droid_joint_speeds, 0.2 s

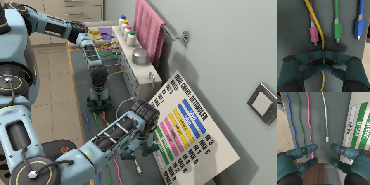R joints 75 82 -76 111 87 -89 29, 417 -384 910, 0 0 -100, 100 0 0, 24, tips 19 -20 109, 19 20 109, -19 20 109, -19 -20 109. L joints 65 15 -91 101 65 -87 77, 358 -25 786, 0 0 -100, -99 17 0, 0, tips 19 5 110, 19 -8 110, -19 -7 110, -19 6 110. Torso joints 658. Base. Camera 224 -723 1590, 31 65 -69, 93 -34 10

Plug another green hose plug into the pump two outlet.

[0.00, 0.01, 0.00, 0.01, 0.00, 0.00, 0.00, 0.78, 0.000, 0.000, 0.000, 0.000, 0.000, 0.000, 0.000, 0.000, 0.000, 0.000, 0.000, 0.000, 0.04, 0.20, 0.17, 0.25, 0.12, 0.04, -0.07, 1.00, 0.000, 0.000, 0.000, 0.000, 0.000, 0.000, 0.000, 0.000, 0.000, 0.000, 0.000, 0.000, 0.001, 0.000, 0.000, 0.00]
